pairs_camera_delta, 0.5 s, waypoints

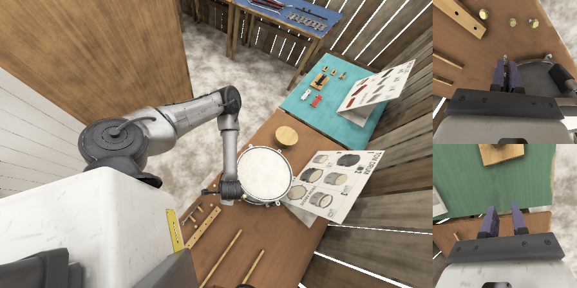R -254 564 542, -17 69 70, -73 -57 38, 27. L 47 247 706, -3 43 90, 19 -88 43, 9. Base. Head 70 64. Camera 867, 0 -44 -90

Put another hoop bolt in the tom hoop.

R: position x=+1 y=+0 z=+0 rotation rx=-0.3 ry=-0.1 rz=-0.3 | L: position x=+30 y=-48 z=-77 rotation rx=+4.1 ry=-31.6 rz=-36.2 grip=-9 | base forward=+0 left=+0 turn_left=+0.0 | head pan=-0.3 tilt=+0.0
